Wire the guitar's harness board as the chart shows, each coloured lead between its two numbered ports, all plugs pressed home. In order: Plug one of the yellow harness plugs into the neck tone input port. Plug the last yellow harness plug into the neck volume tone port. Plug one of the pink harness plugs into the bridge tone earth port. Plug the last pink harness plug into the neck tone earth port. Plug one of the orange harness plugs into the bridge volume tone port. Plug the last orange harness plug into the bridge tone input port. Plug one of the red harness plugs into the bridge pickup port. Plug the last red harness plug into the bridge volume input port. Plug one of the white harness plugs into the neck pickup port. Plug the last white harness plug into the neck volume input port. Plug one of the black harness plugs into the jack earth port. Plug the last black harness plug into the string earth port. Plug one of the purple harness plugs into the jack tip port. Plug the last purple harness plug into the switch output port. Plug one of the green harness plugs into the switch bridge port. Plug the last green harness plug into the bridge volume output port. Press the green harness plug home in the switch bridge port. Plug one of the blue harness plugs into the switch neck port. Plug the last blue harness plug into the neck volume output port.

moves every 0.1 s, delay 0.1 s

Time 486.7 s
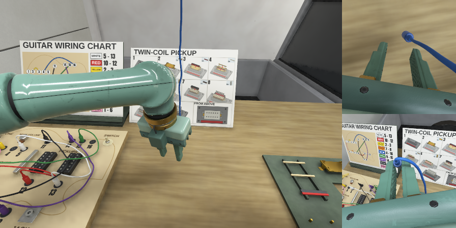C534 R497483332466544583593500538010e583484281 L503587326514599509591490460035e431531288 E488534

L504499504488490506507
L505499504488489506500
L505499503488489505500
L504499503489490505500e532511500
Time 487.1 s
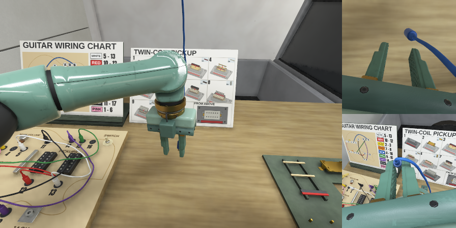C534 R497483332466544583593500538010e583484281 L505587328506600492597492476032e444530288 E488534

L503499502490492504500
L503499501492494503503e526513498
L502500501495496503500
L502500501497497502495
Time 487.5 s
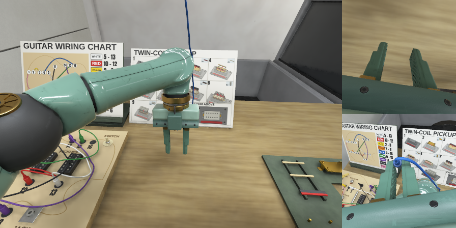C534 R497484332466544583593500538010e583485282 L506587329502597477599496489035e457535288 E488534

hold
hold
hold
hold
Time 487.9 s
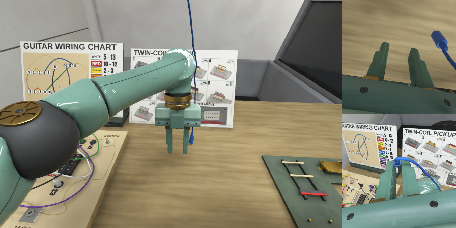C534 R497484332466544583593500538010e583485282 L507587330501597474600497492030e461536288 E488534

hold
hold
hold
hold
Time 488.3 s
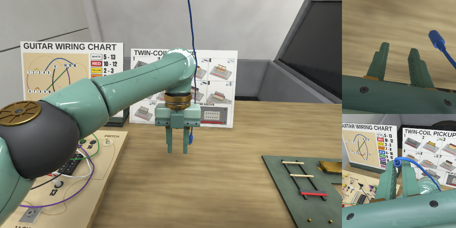C534 R497484332466544583593500538010e583485282 L507587330501597474600497492030e461536288 E488534

hold
hold
hold
hold
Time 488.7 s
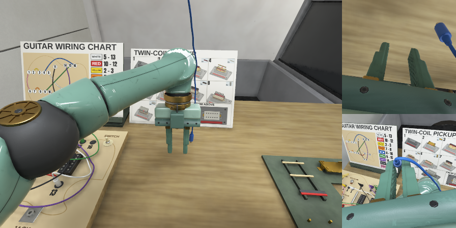C534 R497484332466544583593500538010e583485282 L507587330501597474600497492030e461536288 E488534

hold
hold
hold
hold
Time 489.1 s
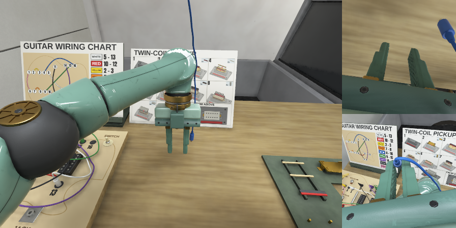C534 R497484332466544583593500538010e583485282 L507587330501597474600497492030e461536288 E488534

hold
hold
hold
L499500499501501500500e494504502
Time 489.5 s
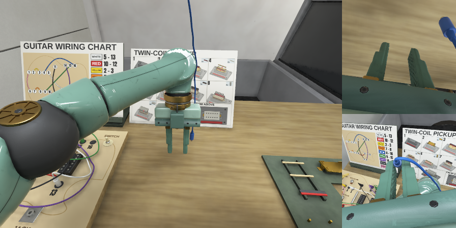C534 R497484332466544583593500538010e583485282 L507587330501597474600497492030e461536288 E488534

L499500498502502499500
L497500497505504498500
L496499497507506497505
L495500496509508496500
